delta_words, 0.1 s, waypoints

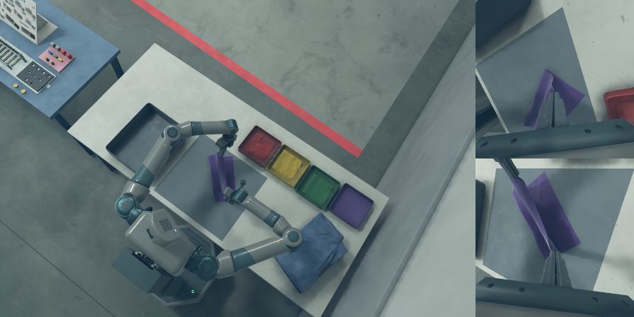R 40 2087 517, -26 94 23, 82 34 -47, 1. L 3 2089 781, -20 94 -29, 70 34 63, 2. Base. Camera 2976, 5 94 34, 100 -5 0

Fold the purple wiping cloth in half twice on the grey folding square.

R right 30 down 27 away 7 tipnear 4 cw 7 tipleft 2 close 1 L right 30 down 26 away 4 tipaway 4 ccw 6 tipleft 3 open 1 B500500500
